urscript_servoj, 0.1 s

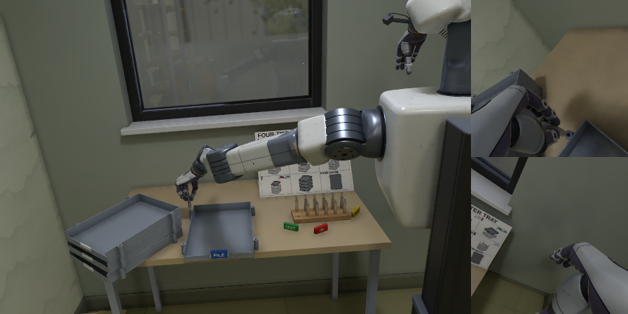R joints 95 12 -50 81 51 -112 50, 608 -47 553, 0 0 -100, 100 0 0, 96, tips 15 -12 123, 21 106 124, 4 106 125, -13 107 122, -28 104 102. L joints 40 65 -47 50 38 -58 75, 503 759 104, 1 5 -100, -20 -98 -5, 3, tips 15 -37 124, 24 -54 125, 6 -58 125, -10 -43 56, -22 -42 51. Torso joints 755. Base. Camera -737 332 761, 92 17 -36, 15 -99 -8
servoj([1.6613, 0.2144, -0.8780, 1.4134, 0.8963, -1.9501, 0.8686]) # right
rq_move(0) # right
set_thumb([0.015, -0.012, 0.123]) # right
set_index([0.021, 0.106, 0.124]) # right
set_middle([0.004, 0.106, 0.125]) # right
set_ring([-0.013, 0.107, 0.122]) # right
set_little([-0.028, 0.104, 0.102]) # right
servoj([0.7003, 1.1267, -0.8280, 0.8768, 0.6598, -1.0065, 1.3065]) # left
rq_move(246) # left
set_thumb([0.015, -0.037, 0.124]) # left
set_index([0.024, -0.054, 0.125]) # left
set_middle([0.006, -0.058, 0.125]) # left
set_ring([-0.010, -0.043, 0.056]) # left
set_little([-0.022, -0.042, 0.051]) # left
set_torso([0.755])
set_base([0.000, 0.000, 0.0000])

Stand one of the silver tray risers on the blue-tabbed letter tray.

servoj([0.6918, 1.1326, -0.8273, 0.8895, 0.6546, -1.0021, 1.3223]) # left
rq_move(255) # left
set_thumb([0.015, -0.049, 0.120]) # left
set_index([0.023, -0.049, 0.124]) # left
set_middle([0.006, -0.051, 0.121]) # left
set_base([0.000, 0.000, 0.0004])
